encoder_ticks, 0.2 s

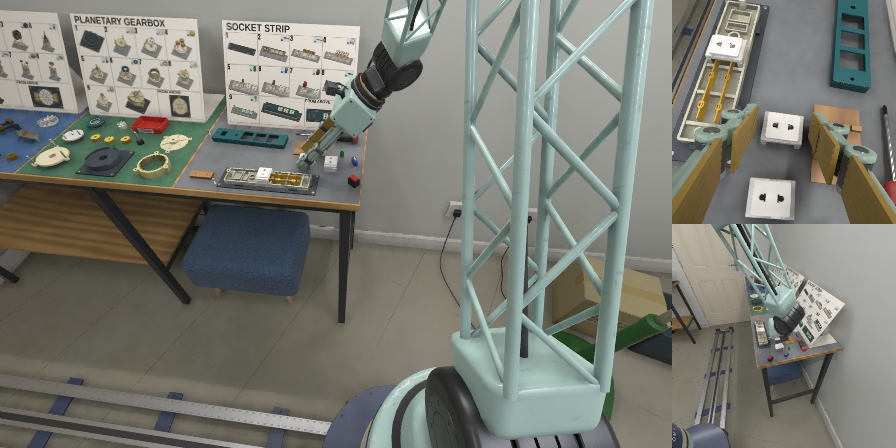R joints 14 35 119 -110 -42 -139, 761 34 39, 28 58 -77, 90 -43 0, 62. Torso joints 18. Base. Camera 53 186 591, 61 -20 -77, -32 -95 0
2209,2445,3399,796,1573,461,62,18,0,0,2048

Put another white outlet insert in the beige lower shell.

2209,2445,3399,796,1573,461,22,18,0,0,2048
